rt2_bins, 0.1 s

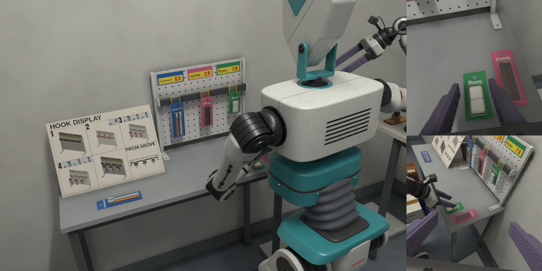R 288 -336 397, 53 58 -63, 76 -65 3, 128. L 404 -38 68, 69 -9 -71, -13 -99 0, 52. Base. Camera -649 733 804, 80 -40 -45, -47 -88 -6

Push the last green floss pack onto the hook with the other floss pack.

0 128 128 128 128 128 128 0 130 128 121 128 128 128 151 128 128 128
